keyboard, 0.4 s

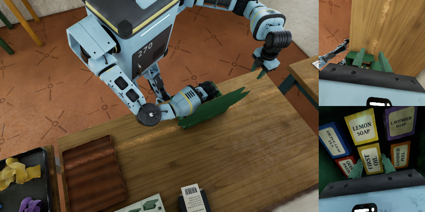R 204 975 497, 0 100 0, 92 0 38, 51. L 450 770 597, 0 100 0, 39 0 -92, 40. Base. Camera 999, -3 88 48, 100 3 0

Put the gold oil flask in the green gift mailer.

R> z14
